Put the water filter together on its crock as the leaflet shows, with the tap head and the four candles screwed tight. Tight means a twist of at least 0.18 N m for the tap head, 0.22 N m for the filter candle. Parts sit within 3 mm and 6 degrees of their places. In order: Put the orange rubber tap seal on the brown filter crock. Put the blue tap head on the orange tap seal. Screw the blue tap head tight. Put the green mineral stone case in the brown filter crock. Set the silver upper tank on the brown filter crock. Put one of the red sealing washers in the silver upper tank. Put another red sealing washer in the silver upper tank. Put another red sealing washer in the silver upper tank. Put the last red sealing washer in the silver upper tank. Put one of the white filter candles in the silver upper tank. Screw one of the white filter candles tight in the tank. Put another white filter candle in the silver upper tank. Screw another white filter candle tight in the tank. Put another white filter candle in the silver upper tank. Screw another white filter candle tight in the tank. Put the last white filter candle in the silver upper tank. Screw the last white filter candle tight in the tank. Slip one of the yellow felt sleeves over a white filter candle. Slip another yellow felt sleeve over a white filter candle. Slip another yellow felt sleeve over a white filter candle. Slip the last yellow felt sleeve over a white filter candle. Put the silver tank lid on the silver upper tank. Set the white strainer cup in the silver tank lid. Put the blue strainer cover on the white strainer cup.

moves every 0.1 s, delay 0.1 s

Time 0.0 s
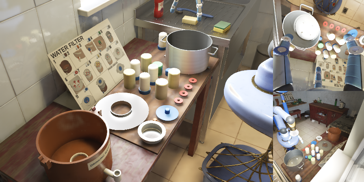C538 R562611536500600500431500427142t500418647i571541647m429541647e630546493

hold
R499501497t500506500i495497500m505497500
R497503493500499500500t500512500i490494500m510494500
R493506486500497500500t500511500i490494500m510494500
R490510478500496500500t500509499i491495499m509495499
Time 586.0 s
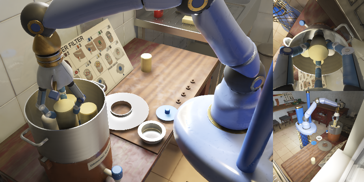C538 R451617383502600502404501529052t500465646i529516646m471516646e529542389

R501513500
R500514500
R499514500
R499514500
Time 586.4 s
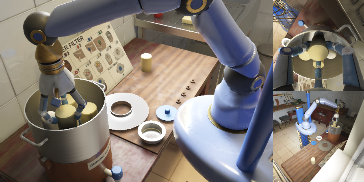C538 R451623383502600502404501529052t500465646i529516646m471516646e529543388

R500514500
R500514500499499501500
R500515500
R500513499
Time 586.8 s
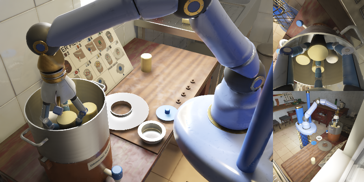C538 R451629383502600502404501528052t500465646i529516647m471516646e527544388

R500511499
R500508500
R500506500
R501505500
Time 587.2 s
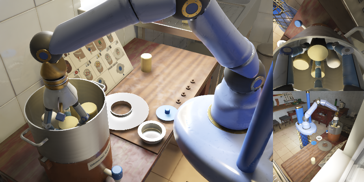C538 R451634384502600502404501528052t500465646i529516646m470516646e526545388

R501504500
hold
R500501500
hold
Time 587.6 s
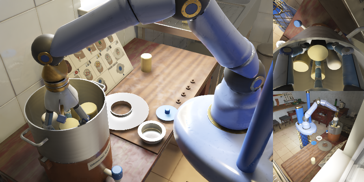C538 R451635384502600501404501528052t500465646i529516646m470516646e526545388

R500501500
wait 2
Rt500505499i495497499m505497499
R500500500t500499500i499500500m501500500
R500497500i501500500m499500500
R500494500t500498500i501501500m499501500
R500490500t500498500i502501500m498501500
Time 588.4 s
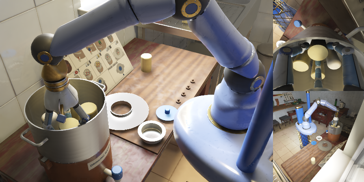C538 R451635384502600501404501528055t500463646i530517647m469517646e526545388

R500485501
R499477502500501500500
R499470504i502501500m499501500
R500462508500502500500
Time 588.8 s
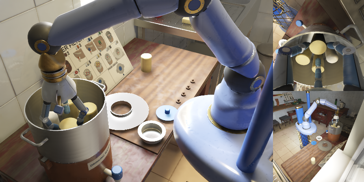C538 R451627384501600501404501529059t500462646i532518647m467518647e528543389

R502460513499502500500i501501500
R507468525499502501500m500501500
R512481536499502500500e513489511
R515491542500503500500
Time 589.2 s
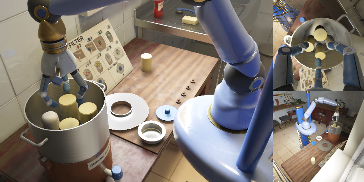C538 R453612393500600500405500531060t500462646i533519647m467519647e532539393

R515498543
R516500543500502499500
R517501543500502499500
R518502544500502500500
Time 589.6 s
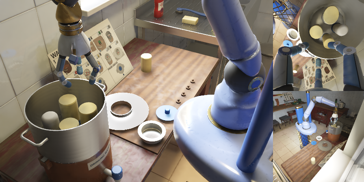C538 R459611411501600500406501535060t500462646i533519647m467519647e537535399

R519501544501502500500
R517500544501502500500
R516500544500502499500
R517502545500502499500
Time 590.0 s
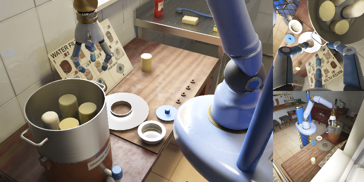C538 R467611431500600500407500537060t500462646i533519647m467519647e542532405

R517503545501502500500
R517502544501502500500
R517502543500502500500
R518504542500502500500
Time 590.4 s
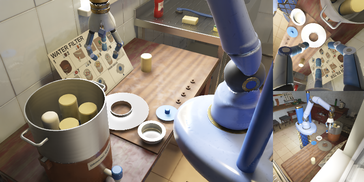C538 R474612450501600500408501540060t500462646i533519647m467519647e542532411

R519507541501502500500e496503510
R519508542501502500500
R518508542501502499500
R517510543500502500500
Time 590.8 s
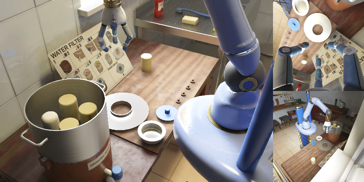C538 R482615469500600500410501543060t500462646i533519647m467519647e541533416

R516513542500503500500
R516515541
R516516540501502500500
R515516541501502500500
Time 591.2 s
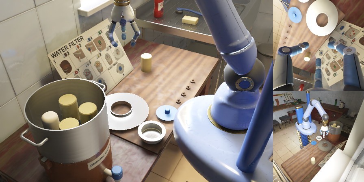C538 R489622488501600499411501546060t500462646i533519647m467519647e537537425

R514517542501502500500
R515515541501502500500
R516512539501502500500
R518513539501502501500e495516525
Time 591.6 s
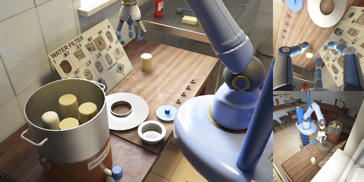C538 R495628506501600499412501548060t500462646i533519647m467519647e533543437

R518515539501503501500
R518516540
R517516540501502500500
R517515540500502500500
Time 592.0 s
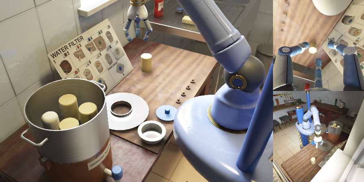C538 R503635523501600500414501551060t500462646i533519647m467519647e531551449

R518515540500502500500
R517517537501502500500
R514519533501502501500
R511522526
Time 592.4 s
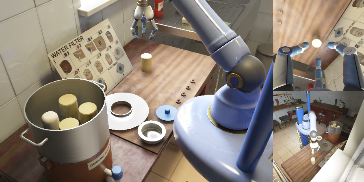C538 R510642540501600499416502554060t500462646i533519647m467519647e533564464

R508525519501501500500
R504526510
R501526504
R500526501
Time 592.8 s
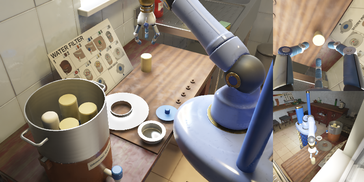C538 R513653547501600499416501555060t500462646i533519647m467519647e535574472

R501524500
R500521500
R499516501
R499514501
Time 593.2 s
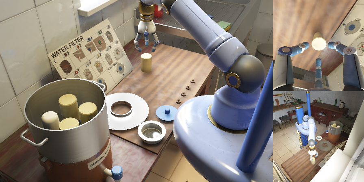C538 R513663548501600500416501555060t500462646i533519647m467519647e534578473

R500514500e496507500
R500512501
R500510501
R501507500
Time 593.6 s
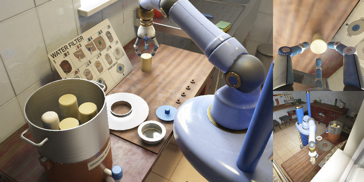C538 R513669548501600500416501555060t500462646i533519647m467519647e533581474

R501503499
R501501500
hold
R500500500
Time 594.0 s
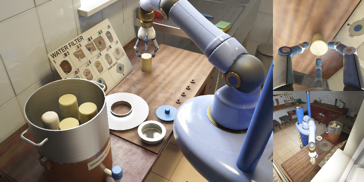C538 R513671548501600500416501555060t500462646i533519647m467519647e533582474

hold
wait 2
Rt500497500i503502500m497502500
R501501500
R500502500m498501500
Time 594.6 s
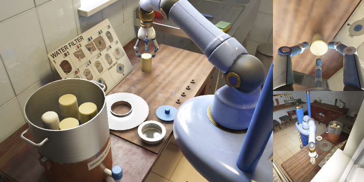C538 R513671548501600500416501555063t500460646i534520647m466520647e533582474

R500503500
R500504501
R500506501
R500507500
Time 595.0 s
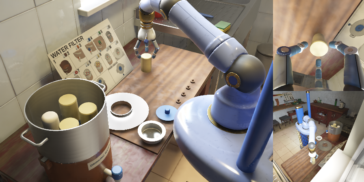C538 R513672548501600500416501555066t500459646i536521647m465520646e533583475

R500508500
R500507500
R500506500
R500504500
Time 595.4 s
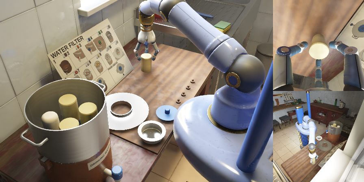C538 R513676548501600500416501555066t500459646i536521647m465520646e533585475

R500502500
R500501500
hold
hold
Rt500502500i497499500m502499500
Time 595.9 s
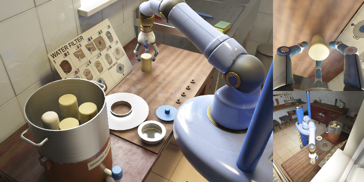C538 R513677548501600500416501555066t500459646i536521647m465520646e533586476

Rt500505500i495497500m504498500
hold
Rt500505500i495497500m504498500
Rt500505500i495497500m504497500
Ri499500500m504497500
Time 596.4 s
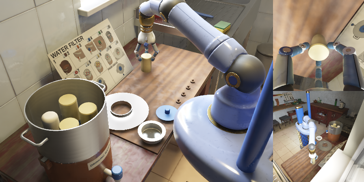C538 R513677548501600500416501555056t500464646i531518647m469518647e533586476

Rt500501500i498499499m501499500
Rt500504499i493496498m505497499
Rt500507498i489493496m509495497
Rt500509497i488492496m512493496
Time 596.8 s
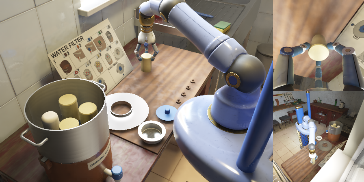C538 R513677548501600500416501555053t500465647i530518647m470517647e533586476

hold
hold
R500499500
R500497500
R500494500
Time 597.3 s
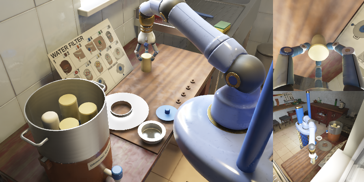C538 R513677548501600500416501555052t500466646i529517646m471517646e533586476

R501490499
R501482499
R500473500
R499468501
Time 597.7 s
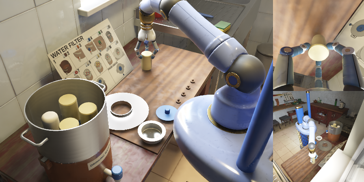C538 R513672548501600500416501555052t500466646i529517646m471517646e533583475

R498466501
R499465498
R499464494500499500500
R496464486500497500500
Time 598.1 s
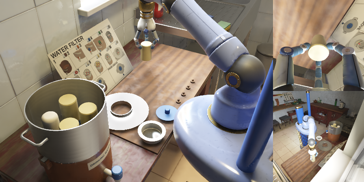C538 R513657548501600500416501555052t500466646i529517646m471517646e534576473

R492464480500496500500e495473479
R489466475499495500500
R487467472499495500500
R488466471500495499500
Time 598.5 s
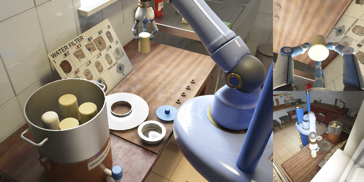C538 R510642540500600500413500550052t500466646i529517646m471517646e533564464

R489464470499494499500
R490466469499494500500
R489470469499494500500
R487473466499494499500
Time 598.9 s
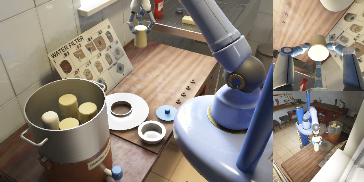C538 R505627527500600501409500542052t500466646i529517646m471517646e534552452

R486475464499494499500
R485479462499495500500
R484482460500494500500
R484486459500494500500e504485472
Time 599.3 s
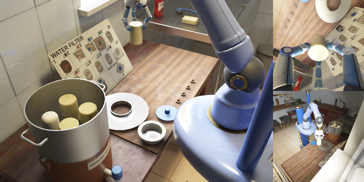C538 R499616511500600500406500534052t500466646i529517646m471517646e537542440

R484488458499494500500
R484487458499495499500
R484486458499495499500
R484486458499494500500
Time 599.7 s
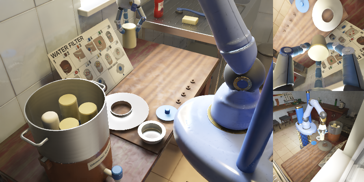C538 R492610493500600501403500526052t500466646i529517646m471517646e540536428

R485486458499494500500
R485487459499495500500
R483487461499495500500
R483489460500494500500
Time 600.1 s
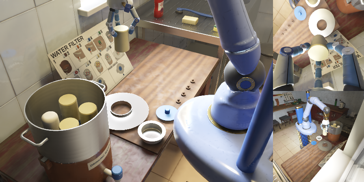C538 R486604474500600500402500518052t500466646i529517646m471517646e545532420

R483491458500494500500
R483492458499495500500
R480493458499495500500
R478495457500494500500
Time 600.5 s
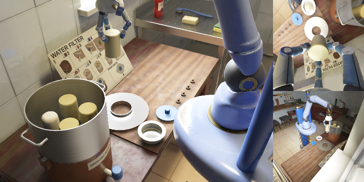C538 R479600456500600501400500510052t500466646i529517646m471517646e547530415

R478497457500494499500
R476498458500494500500
R474498459499494500500e485506487
R474498462499495500500
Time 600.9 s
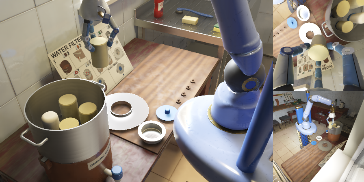C538 R469598437501600502400501501052t500466646i529517646m471517646e545531410

R474499464500495500500
R473500464500495500500
R473501463500495501500
R474502462500494501500
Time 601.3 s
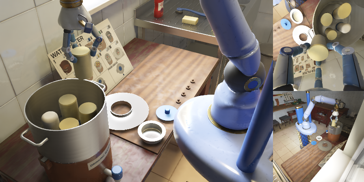C538 R457598421502600502400502493052t500466646i529517646m471517646e536535405

R475502463501494500500
R474501464501495500500
R473503464500495501500
R475510471500495501500
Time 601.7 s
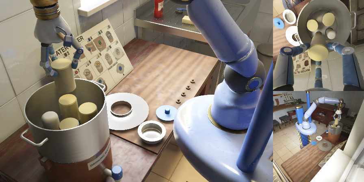C538 R446598405502600503401502485052t500466646i529517646m471517646e526542400

R478518481500496500500
R482522490499496500500
R487522496499497501500
R493519499
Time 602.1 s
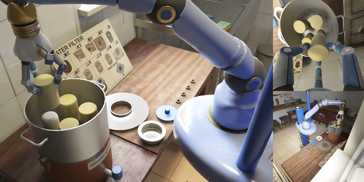C538 R436605395502600503402502478052t500466646i529517646m471517646e516552397

R497516500500499501500
R499513500
R500508500i489494497m511493496
R500504500
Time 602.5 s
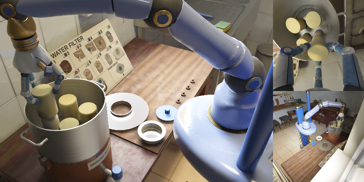C538 R434613395501600503403502476052t500466646i529517646m471517646e515554396

R500503500
hold
hold
hold
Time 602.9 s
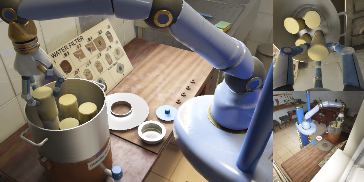C538 R434614394501600503403501476052t500466646i529517646m471517646e515554396

hold
R500501500
R500502500
R500504500
R501506500
R501507500
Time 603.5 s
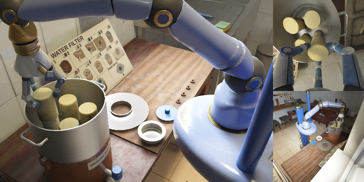C538 R434616394501600503403501476052t500466646i529517646m471517646e515554396

R500508501
R500509501
R501511501
R501512501
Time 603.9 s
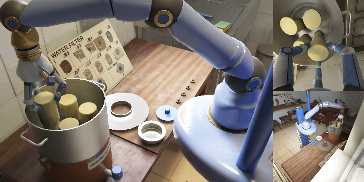C538 R434620395501600503403501476052t500466646i529517646m471517646e515554396

R501513501
R500514500
R499515500
R499515501e497505496
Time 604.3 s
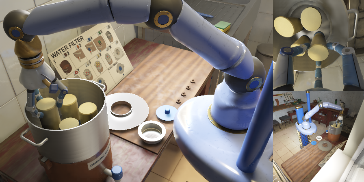C538 R434626395501600503403501476052t500466646i529517646m471517646e514554396

R500515501e498504496
R500513501e498503498
R500512501e498502499
R501510500
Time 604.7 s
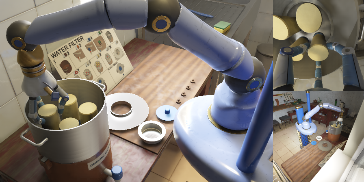C538 R434632395501600503403501476052t500466646i529517646m471517646e513556395

R501506500
R501504500
R501503500
R501502500
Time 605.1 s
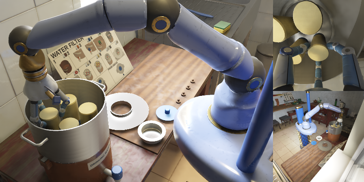C538 R434635395501600503403501476052t500466646i529517646m471517646e513556394

R501502500
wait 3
Rt500504499i495497499m505496498
Rt500499500i500499500m501500500
Ri501500500m499500500
Rt500498500i501501500m499501500
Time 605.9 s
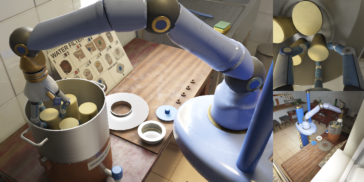C538 R434636395500600503403501476054t500465646i530517647m470518646e513556394

Rt500498500i502501500m498501500
Rt500498500
Rt500499500
hold
R500498499i501501500m499500500
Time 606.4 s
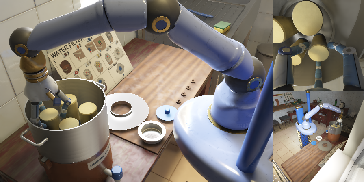C538 R434636395501600503403501476059t500463646i532519647m468519646e513556394

R500495499t500499500
R500491500
R501487500
R502481501500501500500
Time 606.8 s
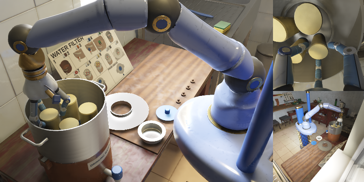C538 R434633395501600503403501476060t500462646i533519647m467519646e514556394

R503472502499502500500
R506465504499504500500
R511459506499506500500
R516464514498507500500
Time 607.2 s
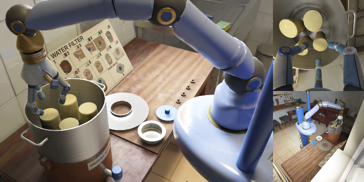C538 R436620396500600502402501481060t500462646i533519647m467519646e516552396

R522478525499507500500
R526490534499507499500
R528497538500507499500
R527501540500507499500
